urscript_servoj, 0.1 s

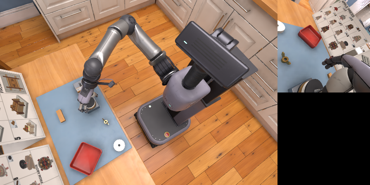R joints 150 56 50 106 -66 -58 13, 492 -153 929, 0 0 -100, 88 48 0, 75, tips 12 -5 104, 20 83 105, 6 83 105, -8 34 55. Torso joints 556. Base. Camera 442 142 1640, -23 -31 -92, -87 49 6
servoj([2.6094, 0.9771, 0.8659, 1.8565, -1.1570, -1.0081, 0.2301])
rq_move(17)
set_thumb([0.012, -0.005, 0.104])
set_index([0.020, 0.083, 0.105])
set_middle([0.006, 0.083, 0.105])
set_ring([-0.008, 0.034, 0.055])
set_torso([0.556])
set_base([0.000, 0.000, 0.0000])

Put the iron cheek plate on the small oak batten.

servoj([2.6057, 1.0127, 0.8415, 1.8181, -1.1642, -1.0184, 0.1825])
set_thumb([0.013, -0.005, 0.104])
set_base([0.000, 0.000, 0.0001])
